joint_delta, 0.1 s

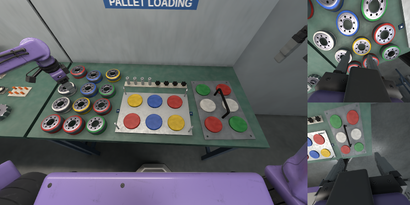R joints 152 0 -44 77 50 -100 -13, 475 -490 384, 0 0 -100, 0 -100 0, 94. L joints 131 62 38 87 -43 -92 -2, 524 439 169, -1 -1 -100, -69 -72 1, 52. Torso joints 805. Base. Head 0 57. Camera 120 0 648, 54 0 -84, 0 -100 0

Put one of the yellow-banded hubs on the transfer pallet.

R499501500499500499501500 L414504508474441591394500 B500500500
